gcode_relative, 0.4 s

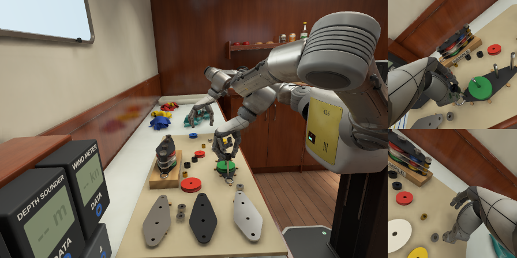R 581 -243 935, 0 0 -100, 100 1 0, 74, tips 11 6 134, 26 96 135, 7 97 135, -11 43 71. L 502 99 925, 0 0 -100, -100 0 0, 17, tips 15 -31 134, 26 -64 136, 6 -64 135, -11 -46 60. Base. Camera 593 818 1269, 3 -95 -32, -100 -1 -6

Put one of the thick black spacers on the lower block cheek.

T1 G91 G1 X0.0 Y0.0 Z0.0 A0.0 B0.0 C0.0 S74.8
T2 G91 G1 X-0.4 Y0.0 Z-37.9 A0.0 B0.0 C0.0 S2.3
T2 M100 (thumb) -1.0 0.1 0.1
